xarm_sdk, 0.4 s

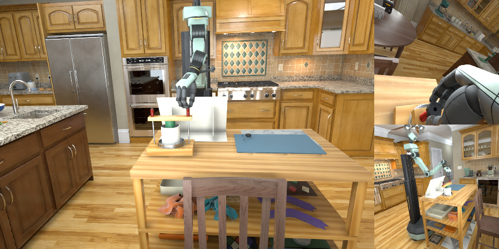R 707 -146 257, 0 0 -100, 65 -76 0, 23, tips 19 35 148, 31 78 150, 8 77 150, -13 52 68. Base. Camera 1943 -247 496, -96 7 -27, 9 100 -3
arm.set_servo_cartesian([706.6, -145.6, 257.2, 180.0, -0.1, 40.9])
arm.set_gripper_position(171)
arm.move_thumb(18.8, 34.9, 148.0)
arm.move_index(31.2, 77.5, 149.9)
arm.move_middle(8.2, 76.9, 149.6)
arm.move_ring(-13.4, 51.8, 67.5)
base.move(0.0, 0.0, 0.0)

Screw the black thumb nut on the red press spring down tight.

arm.set_servo_cartesian([707.2, -145.2, 258.2, 180.2, 0.1, 19.0])
arm.set_gripper_position(56)
arm.move_thumb(22.0, 63.1, 137.9)
arm.move_index(28.7, 63.4, 145.5)
arm.move_middle(7.6, 62.9, 143.6)
arm.move_ring(-13.4, 51.9, 67.6)
